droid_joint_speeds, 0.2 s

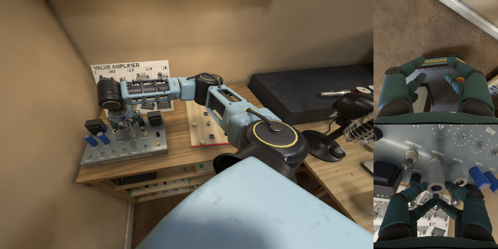R joints 77 37 -78 99 58 -89 -14, 562 -142 970, 40 -8 -91, 27 96 3, 27, tips 18 -21 131, 19 23 131, -19 6 127, -19 -6 127. L joints -1 30 -87 42 -152 13 50, 51 316 418, -10 0 -99, 98 -17 -10, 40, tips 19 28 131, 19 -28 131, -19 -28 131, -19 27 131. Torso joints 703. Base. Head -47 50. Camera 105 -56 1398, 44 -47 -77, -73 -68 0

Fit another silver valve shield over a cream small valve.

[-0.07, 0.00, -0.04, -0.01, -0.07, 0.08, 0.02, 0.89, 0.000, 0.000, 0.000, 0.000, 0.000, 0.000, 0.000, 0.000, 0.000, 0.000, 0.000, 0.000, 0.00, 0.00, 0.00, 0.00, 0.00, 0.00, 0.00, 0.64, 0.000, 0.000, 0.000, 0.000, 0.000, 0.000, 0.000, 0.000, 0.000, 0.000, 0.000, 0.000, 0.000, 0.000, 0.000, 0.00, 0.00, 0.00]
